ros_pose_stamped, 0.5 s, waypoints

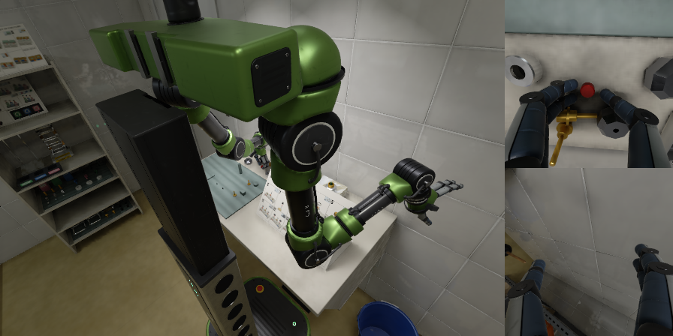R 539 -436 295, 78 -37 -50, 51 -9 86, 126, tips 0 -75 146, 12 74 147, -12 74 147. L 553 446 18, 0 -5 -100, 9 99 -5, 32, tips 0 25 145, 12 -24 147, -12 -24 147. Base. Camera -224 -471 939, 48 63 -61, 73 -67 -12
right_pose: {position: {x: 0.5387, y: -0.4357, z: 0.2945}, orientation: {x: 0.699, y: 0.513, z: 0.237, w: 0.439}}
right_gripper: {position: 0.1261}
right_thumb: {thumb_x: 0.0000, thumb_y: -0.0749, thumb_z: 0.1456}
right_index: {index_x: 0.0115, index_y: 0.0737, index_z: 0.1467}
right_middle: {middle_x: -0.0115, middle_y: 0.0737, middle_z: 0.1467}
left_pose: {position: {x: 0.5526, y: 0.4460, z: 0.0180}, orientation: {x: -0.043, y: -0.999, z: 0.027, w: 0.001}}
left_gripper: {position: 0.0322}
left_thumb: {thumb_x: 0.0000, thumb_y: 0.0251, thumb_z: 0.1452}
left_index: {index_x: 0.0115, index_y: -0.0241, index_z: 0.1467}
left_middle: {middle_x: -0.0115, middle_y: -0.0242, middle_z: 0.1466}
base: {forward: 0.0000, left: 0.0000, turn_left: 0.000}

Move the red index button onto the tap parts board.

right_pose: {position: {x: 0.5391, y: -0.4354, z: 0.2944}, orientation: {x: 0.699, y: 0.514, z: 0.237, w: 0.438}}
right_thumb: {thumb_x: 0.0000, thumb_y: -0.0748, thumb_z: 0.1456}
right_index: {index_x: 0.0115, index_y: 0.0736, index_z: 0.1468}
right_middle: {middle_x: -0.0115, middle_y: 0.0736, middle_z: 0.1468}
left_pose: {position: {x: 0.5524, y: 0.4457, z: 0.0163}, orientation: {x: -0.043, y: -0.999, z: 0.028, w: 0.001}}
left_gripper: {position: 0.0206}
left_thumb: {thumb_x: 0.0000, thumb_y: 0.0192, thumb_z: 0.1452}
left_index: {index_x: 0.0115, index_y: -0.0167, index_z: 0.1467}
left_middle: {middle_x: -0.0115, middle_y: -0.0168, middle_z: 0.1467}
base: {forward: 0.0001, left: 0.0001, turn_left: 0.000}
